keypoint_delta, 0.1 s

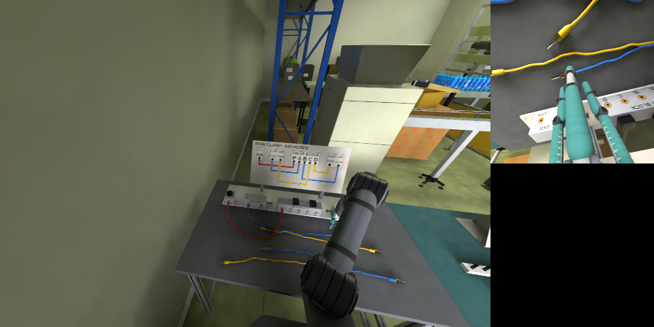R 489 797 505, 0 100 0, -95 -1 -33, 45. Base. Camera 856, 0 58 81, 100 0 0

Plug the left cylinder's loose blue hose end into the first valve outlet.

R499524501494500503504500502
